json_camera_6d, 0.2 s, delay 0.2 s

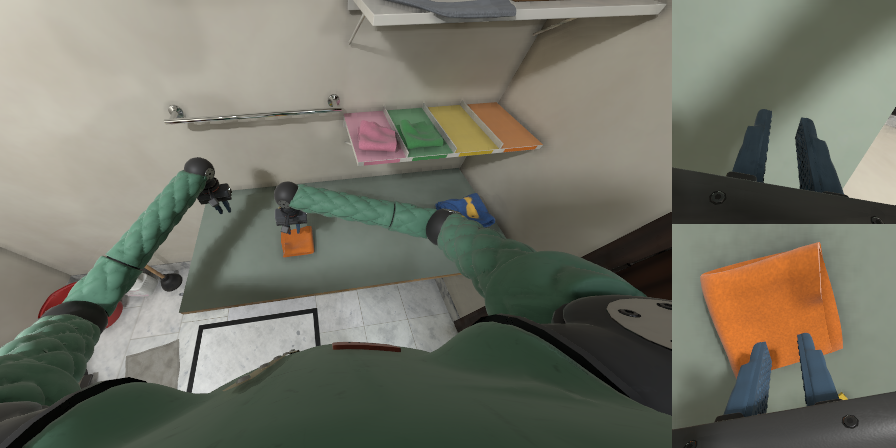R -169 26 898, -6 58 81, -99 9 -14, 24. L -457 -58 920, -1 58 82, -97 19 -14, 22. Base. Head -9 54. Camera 1602, 0 -58 -82
{"right": {"position": [-0.169, 0.026, 0.898], "rotation": [0.154, 0.811, -0.564, -0.986, 0.091, -0.139], "gripper": 0.024}, "left": {"position": [-0.457, -0.058, 0.920], "rotation": [0.237, 0.795, -0.559, -0.972, 0.190, -0.141], "gripper": 0.022}, "base": [0.000, 0.000, 0.000], "head": [-0.151, 0.949]}

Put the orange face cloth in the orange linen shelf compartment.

{"right": {"position": [-0.123, 0.028, 0.915], "rotation": [0.154, 0.812, -0.563, -0.974, 0.027, -0.227], "gripper": 0.024}, "left": {"position": [-0.456, -0.058, 0.920], "rotation": [0.237, 0.795, -0.559, -0.972, 0.191, -0.141], "gripper": 0.022}, "base": [0.000, 0.000, 0.000], "head": [-0.152, 0.947]}
